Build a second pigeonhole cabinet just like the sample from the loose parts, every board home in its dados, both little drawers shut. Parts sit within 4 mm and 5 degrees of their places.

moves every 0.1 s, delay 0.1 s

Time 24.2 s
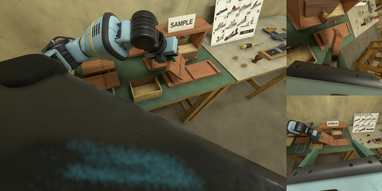C559 R574514281481549585592478533110e632542209 L528584344555576535583455467016e426568332 E528558

L495491502485489503500
L494491502486489503500
L494491503486489503500
L493491503486489504500
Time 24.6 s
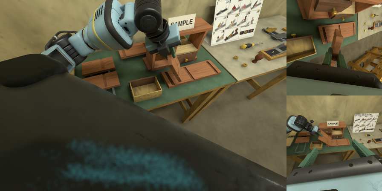C559 R574514281481549585592478533110e632542209 L525580345546585525589454492016e430565334 E528558

L493490503486489504500
L493490504487489503500
L495492503490491502500
L496494501493493502500
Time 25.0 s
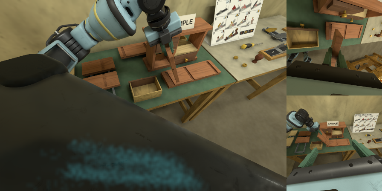C559 R574514281481549585592478533110e632542209 L522576346538592513590460516016e434561335 E528558

hold
L499499501
L500500501500500500500
hold
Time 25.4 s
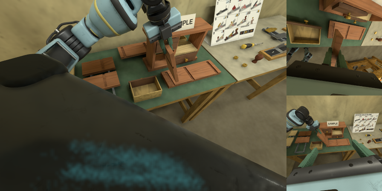C559 R574514281481549585592478533110e632542209 L521575346535593509590464524016e435560335 E528558

hold
B504496501
B512489503
B521481504
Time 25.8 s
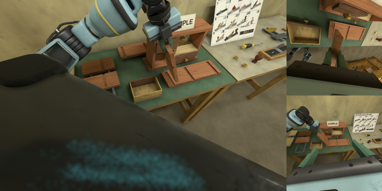C559 R574514281482549585592478533110e633542209 L522575347535593509590464525016e436560335 E528558

B528475505
B532470507
B535468508
B535468508
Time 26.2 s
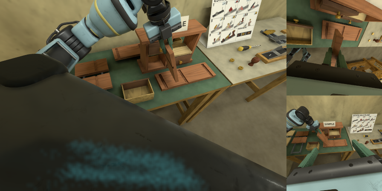C559 R574514281482549585592478533110e632542209 L522575347535593509590464525016e435560335 E528558

B532471507
L499499500 B528475506
B522480504
B515486503
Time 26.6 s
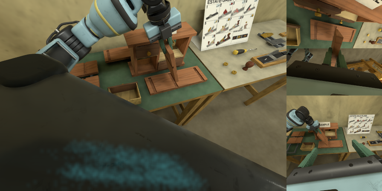C559 R574514281481549585592479533110e631542209 L521575347535593509590464525016e435560335 E528558

hold
hold
hold
hold
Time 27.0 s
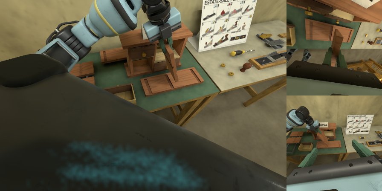C559 R574514281481549585592479533110e632542209 L521575347535593509590464525016e435560335 E528558

hold
hold
hold
hold
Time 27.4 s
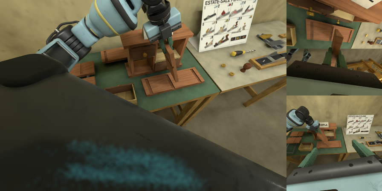C559 R574514281481549585592478533110e632542209 L521575347535593509590464525016e435560335 E528558

hold
hold
L501511501
L501521502499499501500
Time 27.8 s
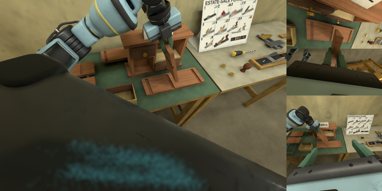C559 R574514281481549585592478533110e632542209 L521575347535593509590464525016e435560335 E528558

L500525502
L500521501499499501500
L500513500
hold
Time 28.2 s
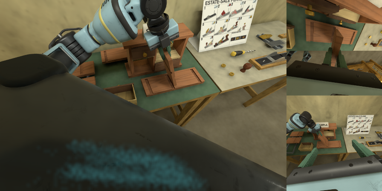C559 R574514281481549585592478533110e632542209 L522584347534594508590466526016e434565334 E528558

hold
hold
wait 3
L501507503
L502514505499500500500
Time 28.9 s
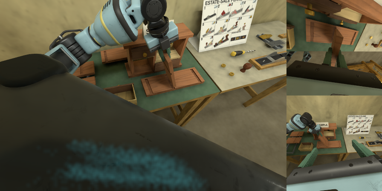C559 R574514281481549585592478533110e632542209 L522585347533594508590466526016e434565334 E528558

L503515503
L503508501
L501504500
L500503500
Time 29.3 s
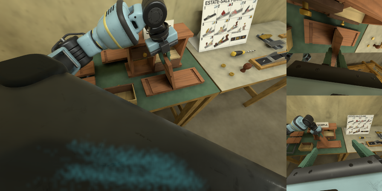C559 R574514281481549585592478533110e632542209 L523591348533594507590466527016e434567333 E528558

L498502500
L497501500
L497500499
L498500499500500502500
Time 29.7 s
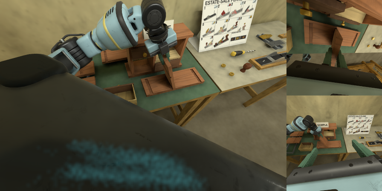C559 R574514281481549585592478533110e632542209 L522591348534594507590466527016e433568333 E528558

L506498501499500506500
L514497503497500511500
L519497504496500514500
L519498504497500514500
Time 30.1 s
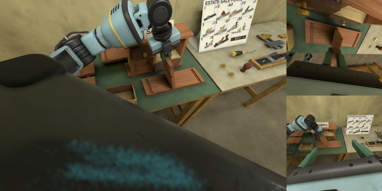C559 R574514281481549585592478533110e632542209 L525591349526596505592474527016e440565334 E528558

L518499504497501513500e539478499
L516500504498501512500e534475498
L512500504499500509500e527479497
L509501504499500506500e519485497
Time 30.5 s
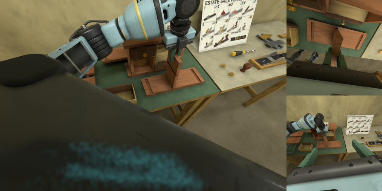C559 R574514281481549585592478533110e632542209 L533590351506600500596494528016e458556334 E528558

L505501504499500504500e512489498
L503501503e506493500
L501501501e501496500
L501502500e500499500
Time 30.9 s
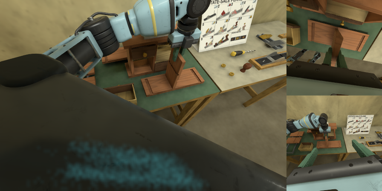C559 R574514281481549585592478533110e632542209 L535591352500600498596501528016e463551333 E528558

hold
L501503501501500500500
hold
hold
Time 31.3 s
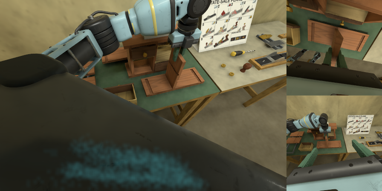C559 R574514281481549585592478533110e632542209 L536591353500600498596501528016e464551333 E528558

L500502500
hold
hold
L500500500500500500500
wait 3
L500500500500500500520
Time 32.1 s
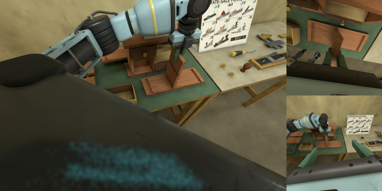C559 R574514281481549585592478533110e632542209 L536591353500600498596501528016e463551333 E528558

hold
hold
hold
L500499500
L500491500
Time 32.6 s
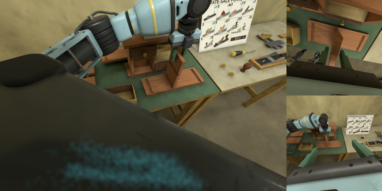C559 R574514281481549585592478533110e632542209 L536591353500600498596501528036e463551333 E528558

L500480500e501485501
L500473500e501477501
L500473500e501478500
L500483500
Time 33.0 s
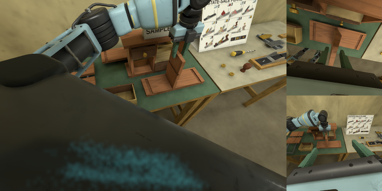C559 R574514281481549585592478533110e632542209 L536584353500600498596501528036e464545333 E528558

L500494500
hold
hold
L488496502504500497500
